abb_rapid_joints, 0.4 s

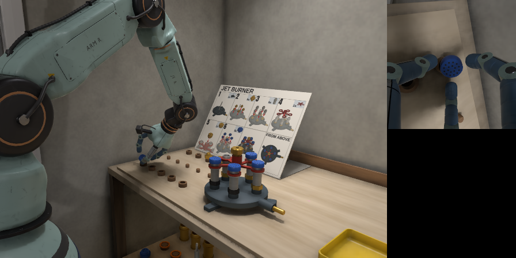R joints -19 43 94 54 50 -73, 424 333 48, -23 62 -75, 69 65 32, 42, tips 0 -29 147, 26 14 147, -25 14 147. Torso joints 255. Camera -91 -538 379, 63 74 -23, 76 -65 0
MoveAbsJ [-19.1,43.1,94.5,53.9,50.0,-72.5], vmax, fine, tool0;
g_MoveTo 42.2;
Set_thumb [0.0,-29.2,146.6];
Set_index [25.6,14.4,146.7];
Set_middle [-25.0,14.2,146.5];
Set_torso [255.0];

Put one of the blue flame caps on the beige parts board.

MoveAbsJ [-19.9,43.9,94.4,54.8,49.1,-73.0], vmax, fine, tool0;
g_MoveTo 42.1;
Set_index [25.2,14.7,146.7];
Set_middle [-25.6,14.7,146.5];
